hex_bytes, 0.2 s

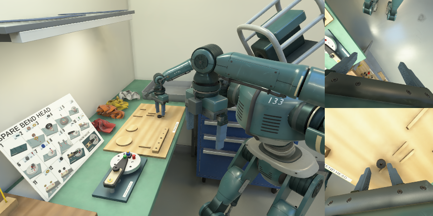R -36 610 1226, 0 100 -1, -63 1 78, 44. L 101 335 528, 0 100 0, 53 0 -85, 110. Base. Camera 662, -2 43 90, 100 4 0

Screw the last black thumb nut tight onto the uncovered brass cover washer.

83E8528A68008008009A3800800800800800800000800800800
